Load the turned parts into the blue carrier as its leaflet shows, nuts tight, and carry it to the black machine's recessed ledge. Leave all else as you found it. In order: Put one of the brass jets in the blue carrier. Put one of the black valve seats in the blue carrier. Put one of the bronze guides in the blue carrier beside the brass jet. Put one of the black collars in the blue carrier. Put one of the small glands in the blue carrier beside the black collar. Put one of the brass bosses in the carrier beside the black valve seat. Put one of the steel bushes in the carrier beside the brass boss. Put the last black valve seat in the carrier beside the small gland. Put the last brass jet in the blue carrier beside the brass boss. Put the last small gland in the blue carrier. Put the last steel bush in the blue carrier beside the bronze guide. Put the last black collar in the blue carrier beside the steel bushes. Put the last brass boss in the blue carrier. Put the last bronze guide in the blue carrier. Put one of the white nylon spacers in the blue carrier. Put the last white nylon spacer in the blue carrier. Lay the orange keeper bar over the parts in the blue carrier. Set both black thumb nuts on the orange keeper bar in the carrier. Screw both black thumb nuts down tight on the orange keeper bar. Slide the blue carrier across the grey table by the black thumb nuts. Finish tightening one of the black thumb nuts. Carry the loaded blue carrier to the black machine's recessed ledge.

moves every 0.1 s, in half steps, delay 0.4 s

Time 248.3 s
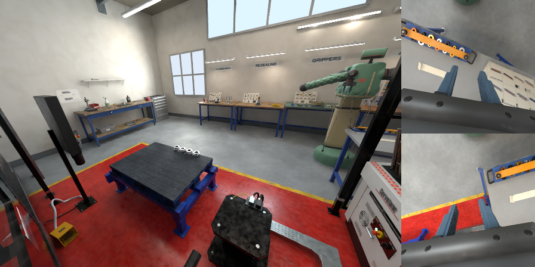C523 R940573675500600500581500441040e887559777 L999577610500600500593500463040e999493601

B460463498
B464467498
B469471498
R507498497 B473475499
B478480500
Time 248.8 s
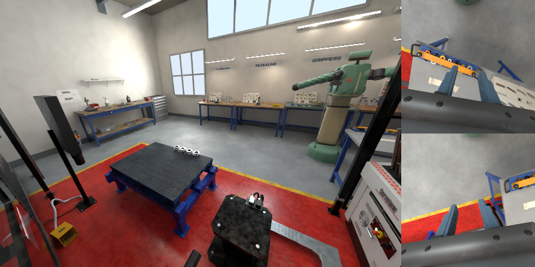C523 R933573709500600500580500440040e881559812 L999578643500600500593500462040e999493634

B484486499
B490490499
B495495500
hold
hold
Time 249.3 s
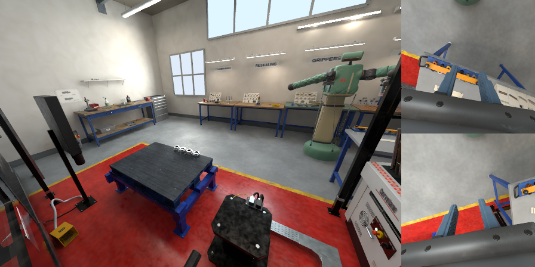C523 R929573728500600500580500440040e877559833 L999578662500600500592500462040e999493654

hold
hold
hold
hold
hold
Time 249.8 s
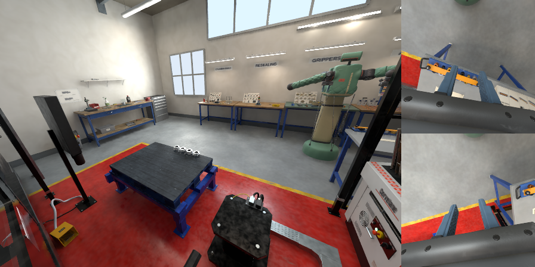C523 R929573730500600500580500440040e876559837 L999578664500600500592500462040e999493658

hold
hold
R502498501
R503502502 L503502502
R502508504e501516491 L502508504e489514495
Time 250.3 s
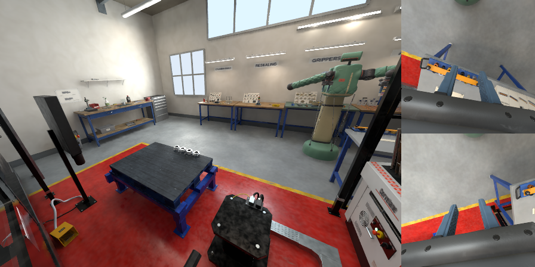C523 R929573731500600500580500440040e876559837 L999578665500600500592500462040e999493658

R502516504e501526491 L502516504e489522495
R501524503e501534488 L501524503e489530495
R502528501e502538489 L500528500e489532495
R502536501e501544491 L502538501e487540494
R502542501e501546491 L502542501e489544495
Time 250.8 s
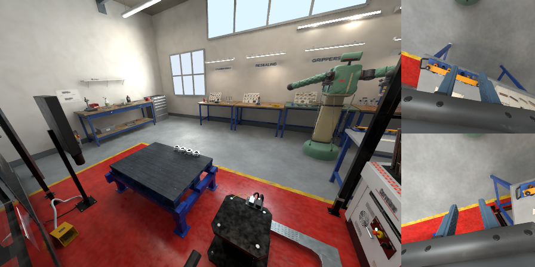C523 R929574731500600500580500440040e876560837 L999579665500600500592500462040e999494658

R501550503e502552494 L502550504e487550494
R501554503e502554494 L502552504e488552492
R501550503e502554494 L502550504e488550492
R502544504e501550491 L502544501e489546495
R502540501e501550491 L502542501e489544495
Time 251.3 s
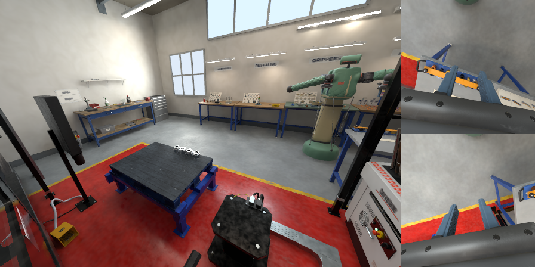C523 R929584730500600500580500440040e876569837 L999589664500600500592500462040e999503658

R502542501e501550491 L502542501e489546495
R502542501e501550491 L501542503e489546495
R501542503e501550491 L501542503e489548495
R501542503e501552491 L501542503e489548495
R501544503e501552491 L502544501e489548495
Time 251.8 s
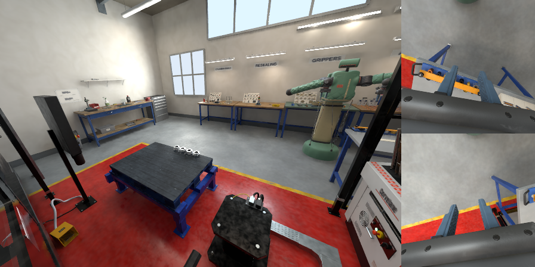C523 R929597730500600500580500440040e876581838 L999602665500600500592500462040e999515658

R503544502e501552491 L502544501e489548495
R503546502e501552491 L502546501e490548493
R502544501e501550491 L503544502e490548493
R502540501e501548491 L503540502e489544495
R501538503e501546491 L501540503e489542495
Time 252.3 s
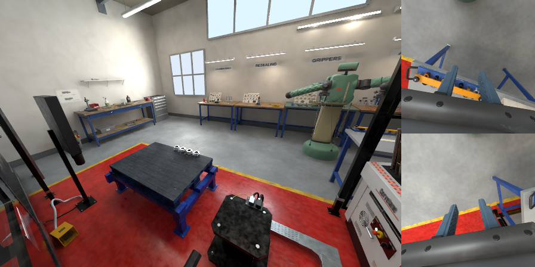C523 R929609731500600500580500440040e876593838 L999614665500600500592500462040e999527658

R501542503e500550493 L501544503e489546495
R501542503e501550491 L501542503e489548495
R502544501e501552491 L502542501e492548494
R502544501e501550491 L502542501e489546495
R502542501e501550491 L502544501e489546495
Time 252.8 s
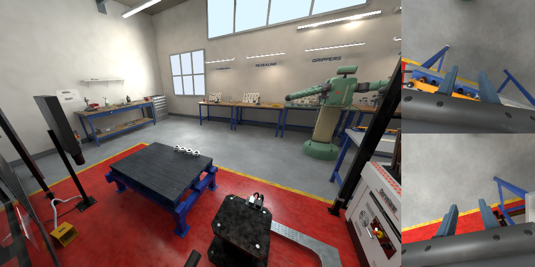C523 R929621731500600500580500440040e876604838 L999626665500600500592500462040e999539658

R501544503e502552494 L501546503e489548495
R501542503e501550491 L501542503e492548494
R502542501e501550491 L502540501e492546494
R502540501e501548491 L502540501e492544494
R502542501e502548494 L502542501e489544495
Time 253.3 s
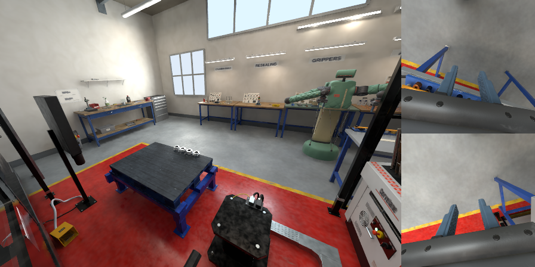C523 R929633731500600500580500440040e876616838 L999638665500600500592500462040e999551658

R502538501e500544493 L501538503e491542496
R502542501e500548493 L501542503e491546496
R501546503e502552494 L502546501e492550494
R501540503e502550494 L502542501e492546494
R502536501e501544491 L502536501e491540496
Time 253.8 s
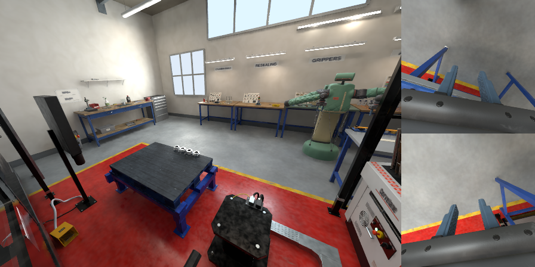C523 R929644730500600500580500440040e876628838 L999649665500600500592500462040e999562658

R502538501e501546491 L501538503e491542496
R501542503e500548493 L501542503e491546496
R501544503e502552494 L502546501e492550494
R502540501e502548494 L502540501e492546494
R502538501e500544493 L502536501e491540496
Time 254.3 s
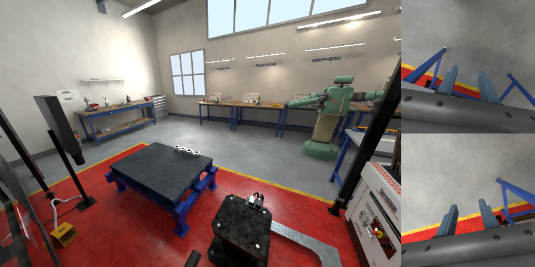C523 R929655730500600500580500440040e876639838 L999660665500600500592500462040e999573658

R502536501e500544493 L501536503e491540496
R501534503e501546491 L501534503e492542497
R502528501e499542490 L502528501e494538498
R502520501e501532491 L502520501e492530497
R502514501e501522491 L502514501e492520494
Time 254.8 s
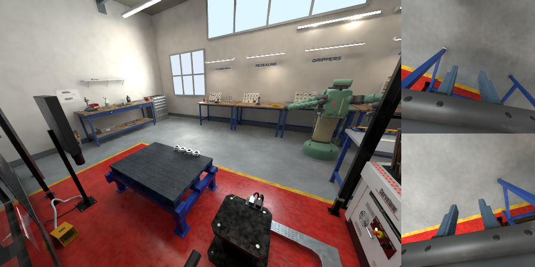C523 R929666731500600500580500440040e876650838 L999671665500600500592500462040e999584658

Re502512494 L501508503
hold
hold
hold
R502504501 L502502501
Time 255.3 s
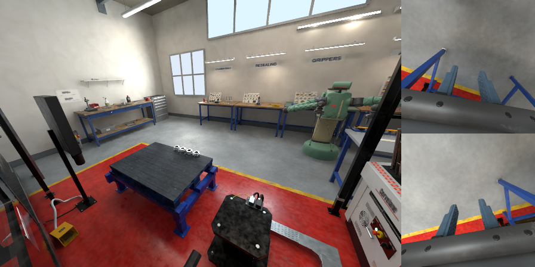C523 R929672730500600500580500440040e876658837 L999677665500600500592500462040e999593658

R502516501e502522494 L502514501e491518496
R502532501e502538494 L502532501e491534496
R501544503e501548496 L500544500e491546496
R501544503e501550496 L500544500e491548496
R501536503e500548493 L501536503e492544497
R502520501 L502520504e492526497
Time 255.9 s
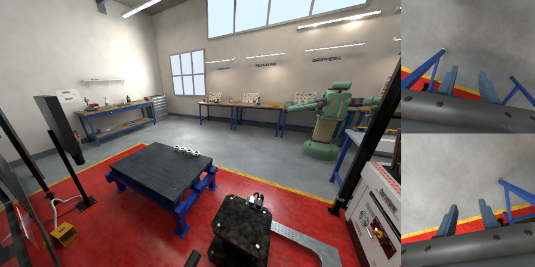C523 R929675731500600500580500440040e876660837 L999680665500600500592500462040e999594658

Le493510496
R502496501
L502500501
hold
R500498500500500500492 L500498500500500500491
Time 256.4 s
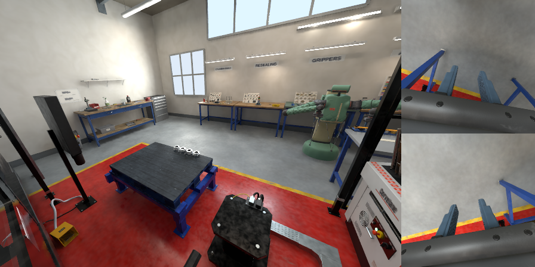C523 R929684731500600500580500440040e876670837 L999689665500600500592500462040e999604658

R504490491499500502500e497496486 L493500507502498504500
R511480476495500504500e495478472 L484502516506498509500
R517470461492498504500e493454457 L472504527513494516500
R519464450491498506500e491442453 L457506539519492525500
R520460446491498506500e494432445 L444506551527488532500
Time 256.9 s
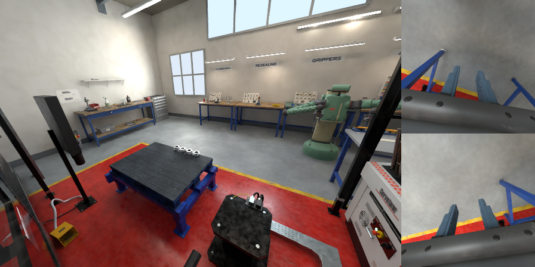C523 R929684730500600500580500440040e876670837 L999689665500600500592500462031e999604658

R521458444491498506500e494430448 L432500558530484537500
R521458447491498506500e500446442 L429492556532480538500
R522458445488498507500e505468438 L427486555535478541500
R521460447489498505500 L432478548535476538500
R521458444489498505500 L432470541536474539500
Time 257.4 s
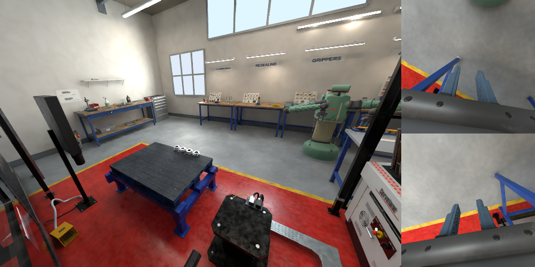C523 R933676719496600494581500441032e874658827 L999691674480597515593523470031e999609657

R520460446491498506500e510470442 L437466533535474538500e503536495
R520462446490498508500e511452445 L440462525533472537500
R521460444490498508500e512458443 L442456519534470535500
R522464445488498507500e516478441 L446454509535470533500e502538494
R523468443489498505500 L451454498535468533500
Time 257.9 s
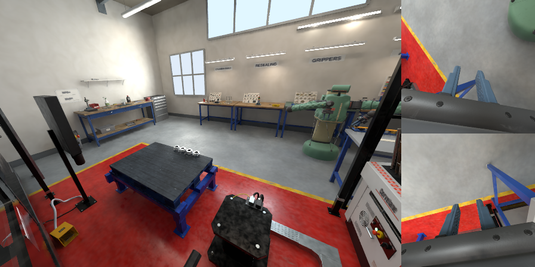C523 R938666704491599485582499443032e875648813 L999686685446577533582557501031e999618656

R525468442489498505500 L455450489534466532500
R527480441491498506500 L463460483533466529500
R528480440490498508500 L468456476532464528500
R530486438490498508500 L473456468532464528500
R530490441488498507500 L477458463532464528500
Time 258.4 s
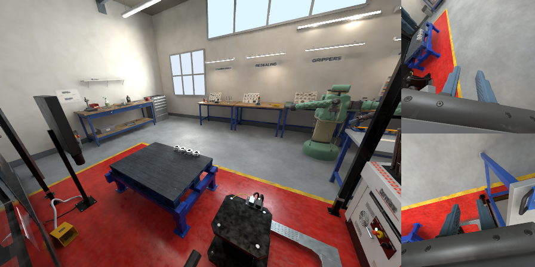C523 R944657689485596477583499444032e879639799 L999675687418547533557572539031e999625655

R532494442489498505500e526496443 L484466456533462527500e484490494
R532498442489498505500 L490468450531460526500e480478494
R532504442490498508500 L500478442530460523500e480488494
R535508441490498508500 L505478438529458522500e486498493
R535514444491498506500 L513488434530458520500e490516493
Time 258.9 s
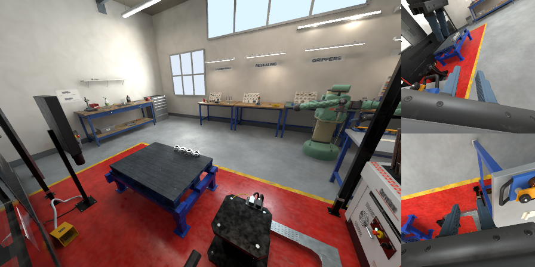C523 R952654673480593469584500445032e884637784 L997665678402517514522566572031e999620655

R534514446489498505500 L521492432528456519500
R530512452489498505500 L530498431528456519500
R522508464492500504500 L537504431527454518500
R511504481 L543512432525454517500
R506500494497500501500 L550518432525452517500e493522493
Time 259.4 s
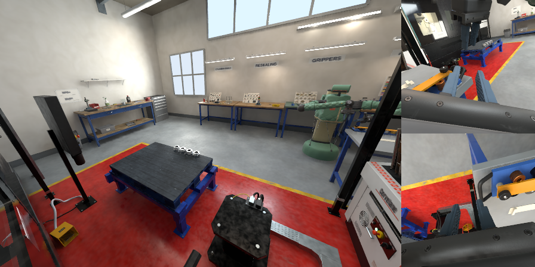C523 R961657658476589462585500447032e891636771 L998661662402498480481544588031e999618655

L558524435524452514500
L565528440524450514500
L565530450522454510500
L560528461519460508500e493518496
L549522473513468506500e489512495
